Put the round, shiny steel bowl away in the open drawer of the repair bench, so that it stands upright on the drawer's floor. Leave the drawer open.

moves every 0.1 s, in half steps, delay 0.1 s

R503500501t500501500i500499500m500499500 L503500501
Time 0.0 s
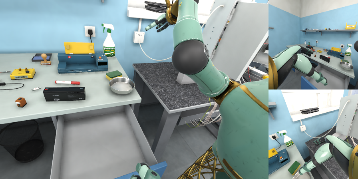C535 R523522405435563542559507580081t513490603i518589604m503589605e534521320 L517535262500555584595527482080t513510603i518411604m503411605e592517212

R503510501496502501500t500509501i500491501m500491500
R503526503490508503500t500511501i500487501m500488500
R501542504484514503500t500515501i500486501m500488500
R500552506480516502500t500512500i500488500m500488500
R500560506476518504500t500512500i500489500m500488500
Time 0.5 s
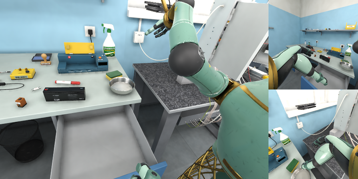C535 R523531405438566541566516573057t513505605i518573606m503576605e531524321 L517535262500555584595527482080t513510603i518411604m503411605e592517212

R500562506473522507500t500502500i500499500m500495500
R500562506473524507500t501513499i500494499m500496499
R501560508472522505500t500503500i500496500m500496500
R502558506472522505500t500504500i500496500
R502558506472522505500t500511498i500491499m500494499
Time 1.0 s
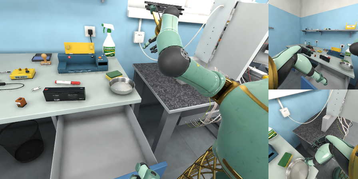C535 R523546407442573536577535554039t513515604i518565605m503567605e528527326 L517535262500555584595527482080t513510603i518411604m503411605e592517212

R497558505472522505500t502525493i499483496m500491498
R497558505473522507500t500498500i500501500m500499500
R497556505473522507500m500502501e486518534
R497556505472522505500
R496558506472522505500
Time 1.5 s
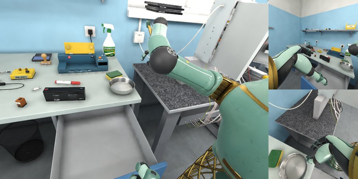C535 R522562408445578529583549525032t513518604i517562605m503563605e524530334 L517535263500555584595527482080t513510603i518411604m503411605e592517212

R494560506473522507500m500501500
R491560505475522506500
R491560505475520506500
R491556505477518505500
R490550503480514504500
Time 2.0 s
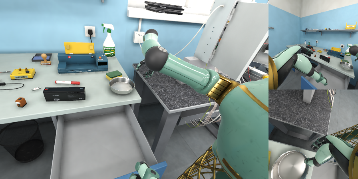C535 R519579409446582519583556494038t513514604i518564605m503565605e522533345 L517535263500555584595527482080t513510603i518411604m503411605e592517212

R490542501489510504500
R492534501
R496520499
R500508500
R502500499500500500500
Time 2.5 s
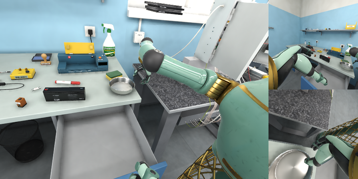C535 R516588410446583517581556485038t513514604i518564605m503565605e521537350 L517535263500555584595527482080t513510603i518411604m503411605e592517212

hold
R504500499
R504500499
R501502497
R499514496
R496528495
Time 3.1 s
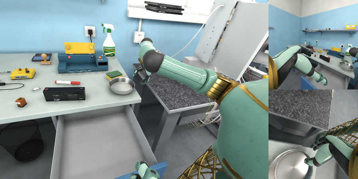C535 R516589410446583517581556485038t513514604i518564605m503565605e521537350 L517535263500555584595527482080t513510603i518411604m503411605e592517212

R492540496 L504500499
R489548497
R485546501
R487538500
R492528501
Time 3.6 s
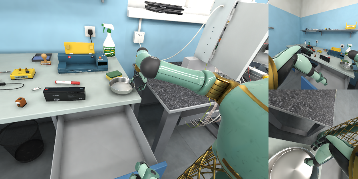C535 R512602410446583517582556485038t513514604i518564605m503565605e520544350 L517535263500555584595527482080t513510603i518411604m503411605e592517212

R496518499
hold
R501500497
hold
hold
hold
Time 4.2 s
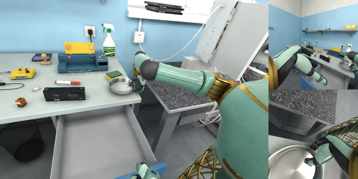C535 R511604410446583517582556485038t513514604i518564605m503565605e520545351 L517535263500555584595527482080t513510603i518411604m503411605e592517212

hold
R504498499
R506498498
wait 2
Rt500501500i500499500
Rt500505500i500495500m500495500
hold
Rt500505500i500495500
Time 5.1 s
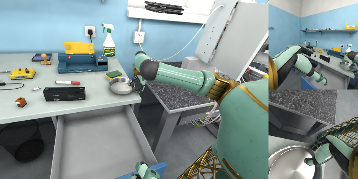C535 R511604410446583517581556485036t513515604i518563605m503564605e520545351 L517535263500555584595527482080t513510603i518411604m503411605e592517212

Rt500504500i500495500m500495500
Rt500504500i500495500m500495500
Rt500504500i500495500m500495500
Rt500504500i500495500m500495500
Rt500504500i500495500m500495500
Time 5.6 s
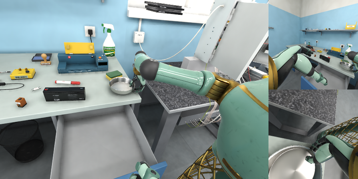C535 R511604410446583517582556485022t513521604i518555605m503556605e520545351 L517535263500555584595527482080t513510603i518411604m503411605e592517212

Rt500504500i500495500m500495500
Rt500504500i500495500m500495500
Rt499504500i500494500m500495500
Rt499505500i500494500m500495500
Rt500505500i500494500m500495500
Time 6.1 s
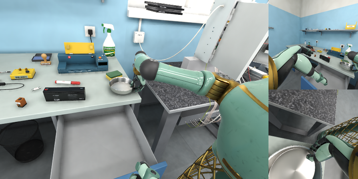C535 R511604410446583517582556485009t513527605i518548606m503549605e520545351 L517535263500555584595527482080t513510603i518411604m503411605e592517212

Rt500505500i500499500m500500499
Rt500505500i500500499m500501499
Rt500501500i500498499m500498500
Rt502516493i499486494m500493497
Rt504529484i498477489m501488495
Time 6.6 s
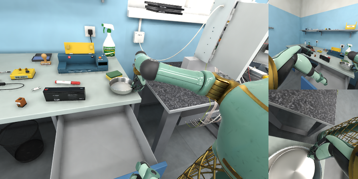C535 R511604410446583517582556485001t513531605i518544606m503546605e520545351 L517535263500555584595527482080t513510603i518411604m503411605e592517212

Rt506538475i496474484m501487492
Ri495477486m501489494
Rt506539475i496475485m500488494
Ri496474484
hold
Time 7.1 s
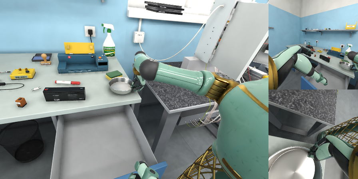C535 R511604410447583517582556485000t512532604i518541605m502543604e520545350 L516535263500555584595527482080t513510603i518411604m503411605e592517212

hold
R504490499
R504480499
R502466499
R502454499
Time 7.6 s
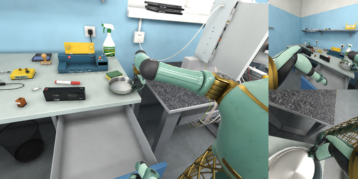C535 R511602409447583516582555485000t512532604i518541605m503544605e520544350 L517535263500555584595527482080t513510603i518411604m503411605e592517212

R504450499500498500500
R504456499
R504470499
hold
R502496499
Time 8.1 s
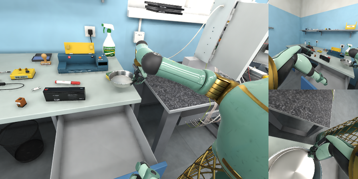C535 R511592409447583516582555486000t512532604i518541605m503544605e521539350 L517535263500555584595527482080t513510603i518411604m503411605e592517212

hold
hold
R500496487501498502500
R495496470501494502500t508538475m501486492
R487496447501486502500
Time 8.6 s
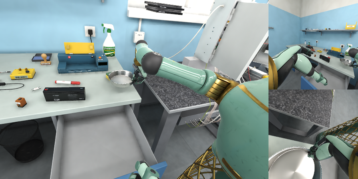C535 R511591408447583515583555487000t512533604i518541605m503544605e521539349 L517535263500555584595527482080t513510603i518411604m503411605e592517212

R480496426501480502500
R474496414501476502500
R471496404499472503500e511506417
R470496400499468503500
R468494401499466503500
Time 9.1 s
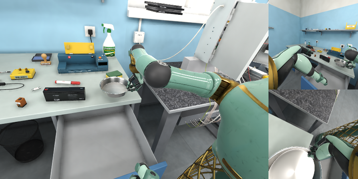C535 R504591386444583504583555505000t512532604i518541605m504544605e522539330 L517535262500555584595527482080t513510603i518411604m503411605e592517212

R465500404499466503500
R465508404499468503500
R466524408499468503500
R467542416499468503500
R470564432496472501500
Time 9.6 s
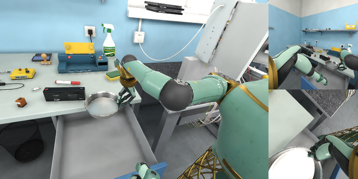C535 R494595359445583488577556530000t512532604i518541605m504544605e530541312 L517535262500555584595527482080t513510603i518411604m503411605e592517212

R476584451496474501500e505534488
R483596468499480503500e497538499
R492600482499488503500e490538509
R498602492e485530519
R501602497e480528530
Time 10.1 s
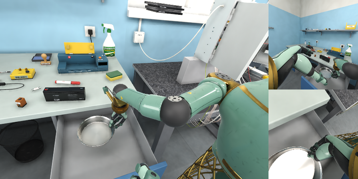C535 R489622348449583477571556543000t512532604i518541605m504544605e530551310 L517535262500555584595527482080t513510603i518411604m503411605e593517212

R503594501499500503500e483536531
R503584501e486544530
R503570501
R503556501
R503542501t508538475i496475485
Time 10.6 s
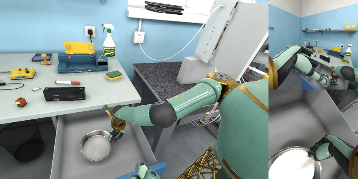C535 R489643348448583477571556543000t512532604i518541605m504544605e527560315 L517535262500555584595527482080t513510603i518411604m503411605e593517212

R504530501
R504516501
hold
R503498501
hold
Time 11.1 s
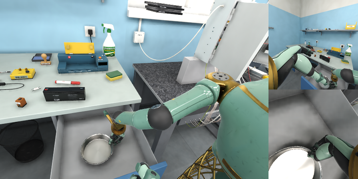C535 R489649348448582477571556543000t513532604i518541605m504543605e527565318 L517535262500555584595527482080t513510603i518411604m503411605e593517212

R503498501499500503500
hold
hold
R502500499
R502504499
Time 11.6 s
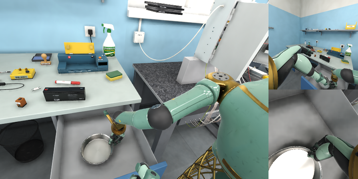C535 R489649348448582477570557543000t513532604i518541605m504543605e527565318 L517535262500555584595527482080t513510603i518411604m503411605e593517212

R503508501
R503508501
R504506501
R504506501
R502508499
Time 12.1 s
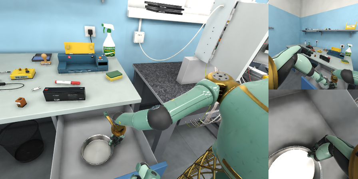C535 R489651349448582477570557543000t513532604i518541605m504543605e527567319 L517535262500555584595527482080t513510603i518411604m503411605e592517212

R502496499
hold
hold
hold
hold
